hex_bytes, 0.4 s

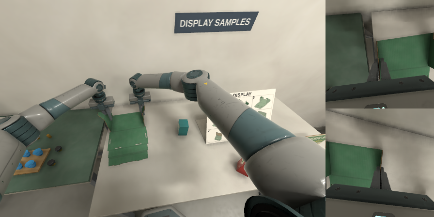R -139 625 579, 0 100 0, 98 0 21, 2. L -356 624 531, 0 100 0, 98 0 21, 8. Base. Head -11 45. Camera 683, 0 71 71, 100 0 0

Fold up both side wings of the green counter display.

7CA80A7B38058E47FFFFF7CE7FD7BB7F7814800EDD800800800800800
